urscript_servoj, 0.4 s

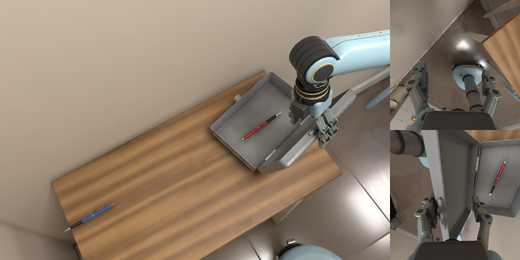R joints 1 67 125 85 -109 -24, 285 -384 178, -22 14 -97, 84 -47 -26, 72. L joints 53 0 63 0 -115 0, 614 241 161, 0 0 -100, 0 -100 0, 104. Torso joints 472. Camera 412 2 982, 15 -36 -92, -96 -27 -5
servoj([0.0249, 1.1660, 2.1737, 1.4792, -1.9026, -0.4253]) # right
rq_move(78) # right
servoj([0.9284, 0.0002, 1.1044, 0.0001, -2.0083, -0.0001]) # left
rq_move(0) # left
set_torso([0.472])

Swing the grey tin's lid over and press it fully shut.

servoj([0.1337, 1.1678, 2.0293, 1.4894, -1.8949, -0.5461]) # right
servoj([0.9293, 0.0000, 1.1020, 0.0001, -2.0071, 0.0000]) # left
